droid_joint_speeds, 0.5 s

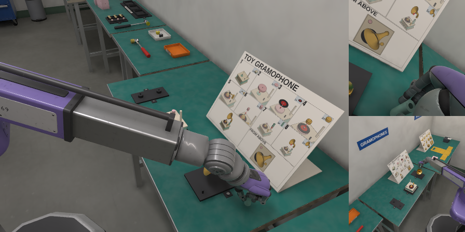R joints 35 76 208 17 -42 -28, 711 -397 45, 0 0 -100, 96 -27 0, 11, tips 15 34 122, 23 61 122, 6 59 122, -8 30 72, -17 31 64. Torso joints 712. Base. Camera 334 -717 692, 33 71 -62, 91 -42 -1

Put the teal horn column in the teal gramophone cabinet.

[-0.11, 0.19, -0.057, -0.06, -0.18, 0.08, 1.00, 0.000, 0.000, 0.000, 0.001, -0.002, 0.001, 0.000, 0.000, 0.000, 0.000, 0.000, -0.004, 0.000, 0.000, 0.000, 0.000, 0.000, 0.000, 0.000]
